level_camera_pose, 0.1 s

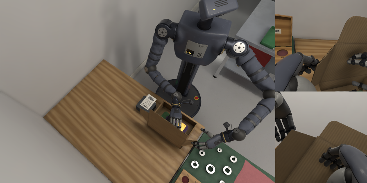R 199 1186 309, -10 57 -81, -6 -82 -57, 67, tips 15 6 125, 21 88 126, 4 87 126, -13 87 122, -27 90 109. L 319 1158 255, -60 65 47, 62 0 79, 91, tips 15 5 125, 21 -102 125, 4 -99 125, -13 -100 122, -28 -99 105. Base. Camera 1386, -4 89 44, 100 5 0
R550796327490557419494418443067t500500500i500500500m500500500r500500500l500500500 L580789314440565547562500579091t500500500i500500500m500500500r500500500l500500500 B500500500

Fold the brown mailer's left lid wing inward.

R549797327490558419494418443067i500501500m500501500r499501500l499501500 L580790315440565547562500578087i500509502
